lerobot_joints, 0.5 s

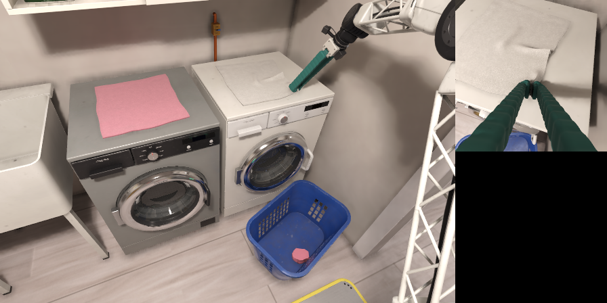R joints 23 28 84 24 46 -49, 1056 -303 882, 49 10 -87, 20 -98 0, 5. Torso joints 160. Camera 151 467 1518, 65 -29 -70, -38 -92 3
{"j1.pos": 23.5, "j2.pos": 27.9, "j3.pos": 83.9, "j4.pos": 23.9, "j5.pos": 45.5, "j6.pos": -48.5, "grip.pos": 3, "t1.pos": 160.1}

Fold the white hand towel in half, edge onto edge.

{"j1.pos": 18.4, "j2.pos": 21.9, "j3.pos": 85.9, "j4.pos": 10.8, "j5.pos": 43.3, "j6.pos": -26.9, "grip.pos": 3, "t1.pos": 160.1}
